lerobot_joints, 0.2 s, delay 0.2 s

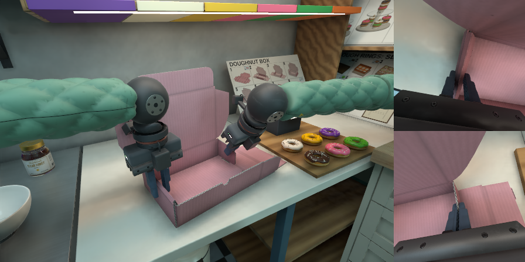R joints 79 57 -82 135 -129 84 -104, 663 -192 45, 56 3 -83, 5 -100 0, 2. L joints 98 38 -99 122 93 -82 86, 619 51 45, 0 -2 -100, 5 -100 2, 19. Torso joints 567. Base. Camera 246 170 354, 78 -47 -40, -53 -85 -4
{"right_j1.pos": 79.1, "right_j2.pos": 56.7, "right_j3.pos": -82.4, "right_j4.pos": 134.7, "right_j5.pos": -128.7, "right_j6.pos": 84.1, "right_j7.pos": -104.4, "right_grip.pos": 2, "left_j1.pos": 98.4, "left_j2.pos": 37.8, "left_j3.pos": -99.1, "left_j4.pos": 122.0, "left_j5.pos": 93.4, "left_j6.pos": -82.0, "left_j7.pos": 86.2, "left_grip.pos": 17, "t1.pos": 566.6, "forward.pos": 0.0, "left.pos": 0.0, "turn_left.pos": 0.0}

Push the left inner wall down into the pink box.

{"right_j1.pos": 79.1, "right_j2.pos": 56.7, "right_j3.pos": -82.5, "right_j4.pos": 134.7, "right_j5.pos": -128.4, "right_j6.pos": 83.8, "right_j7.pos": -104.9, "right_grip.pos": 0, "left_j1.pos": 98.3, "left_j2.pos": 37.6, "left_j3.pos": -99.1, "left_j4.pos": 121.7, "left_j5.pos": 93.4, "left_j6.pos": -82.1, "left_j7.pos": 86.1, "left_grip.pos": 12, "t1.pos": 566.5, "forward.pos": 0.0, "left.pos": 0.0, "turn_left.pos": 0.0}
